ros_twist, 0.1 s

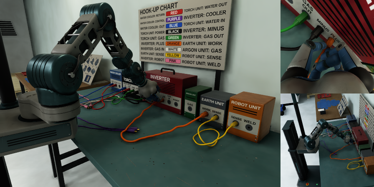R 628 87 66, 67 13 -73, 19 -98 0, 1, tips 0 -16 158, -12 0 130, 0 4 149, 23 0 97. Base. Camera 88 -726 391, 45 85 -28, 88 -47 -2

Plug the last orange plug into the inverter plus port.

twist: {linear: {x: -0.008, y: 0.000, z: 0.002}, angular: {x: 0.00, y: 0.00, z: 0.00}}
gripper: {position: 0.000}
thumb: {thumb_x: 0.000, thumb_y: 0.000, thumb_z: 0.000}
index: {index_x: 0.000, index_y: 0.000, index_z: 0.000}
middle: {middle_x: 0.000, middle_y: 0.000, middle_z: 0.000}
ring: {ring_x: 0.000, ring_y: 0.000, ring_z: 0.000}
cmd_vel: {linear: {x: 0.003, y: 0.000}, angular: {z: -0.01}}
